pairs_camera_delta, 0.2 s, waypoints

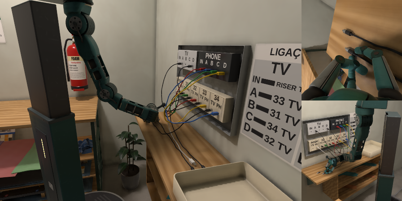R 2 124 1189, -1 47 88, 0 88 -47, 26, tips 0 29 107, 15 9 151, -15 8 151. Base. Camera 493, 1 -95 -30

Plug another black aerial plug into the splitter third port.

position x=-1 y=+5 z=+2 rotation rx=-0.5 ry=-0.1 rz=+0.4 grip=+8 thumb thumb_x=+0 thumb_y=+0 thumb_z=+0 index index_x=+5 index_y=+3 index_z=+4 middle middle_x=-7 middle_y=+4 middle_z=+4 | base forward=+0 left=+0 turn_left=+0.0
